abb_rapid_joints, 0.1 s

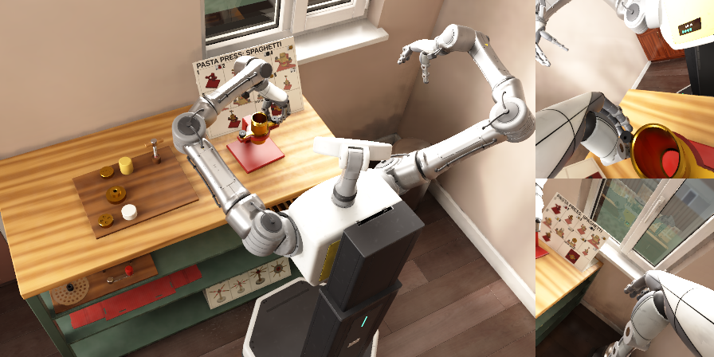R joints 42 147 -51 101 -31 55 155, 385 -544 347, 0 0 -100, 100 0 0, 104, tips 9 -10 133, 25 112 135, 7 113 135, -11 113 131. L joints 98 32 -68 86 131 -75 -55, 557 -95 162, 0 0 -100, 62 79 0, 18, tips 15 -32 134, 26 -65 135, 7 -67 135, -11 -47 60. Torso joints 580. Base. Camera -575 711 1554, 51 -36 -78, -51 -86 6
T_ROB_R: MoveAbsJ [41.7,147.0,-50.6,101.4,-30.9,55.0,154.5], vmax, fine, tool0;
T_ROB_R: g_MoveTo 103.7;
T_ROB_R: Set_thumb [8.8,-9.9,133.1];
T_ROB_R: Set_index [24.9,112.2,134.9];
T_ROB_R: Set_middle [6.5,112.7,135.3];
T_ROB_R: Set_ring [-11.4,113.1,131.4];
T_ROB_L: MoveAbsJ [97.7,32.0,-68.2,86.2,130.5,-74.9,-54.7], vmax, fine, tool0;
T_ROB_L: g_MoveTo 18.3;
T_ROB_L: Set_thumb [15.4,-31.7,134.5];
T_ROB_L: Set_index [26.0,-65.0,135.3];
T_ROB_L: Set_middle [6.9,-67.3,135.0];
T_ROB_L: Set_ring [-11.0,-46.5,60.1];
Set_torso [579.6];
Set_base [0.0,0.0,0.0];

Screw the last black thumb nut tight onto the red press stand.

T_ROB_R: MoveAbsJ [41.7,146.9,-50.7,101.4,-30.9,54.9,154.5], vmax, fine, tool0;
T_ROB_L: MoveAbsJ [97.2,29.3,-67.1,82.0,132.1,-80.8,-62.7], vmax, fine, tool0;
T_ROB_L: g_MoveTo 3.2;
T_ROB_L: Set_thumb [15.9,-41.8,131.9];
T_ROB_L: Set_index [25.5,-62.4,134.5];
T_ROB_L: Set_middle [6.8,-62.4,134.0];
T_ROB_L: Set_ring [-10.9,-46.4,60.3];
Set_base [0.1,-0.1,0.0];
